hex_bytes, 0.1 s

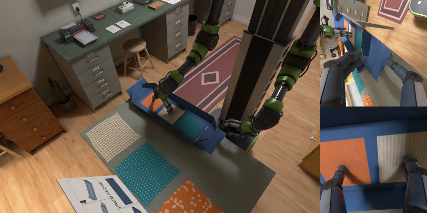R -51 934 786, 0 100 -1, 74 -1 -67, 126, tips 0 -75 145, 12 74 147, -12 74 147. L 303 889 561, -70 61 37, 54 79 -29, 52, tips 0 35 145, 12 -34 147, -12 -34 147. Base. Camera 950, -5 77 64, 100 7 0

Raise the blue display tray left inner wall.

80080080080080080013180080080080080080080080080080386E84582680B801951800800800800800800800800800800800800
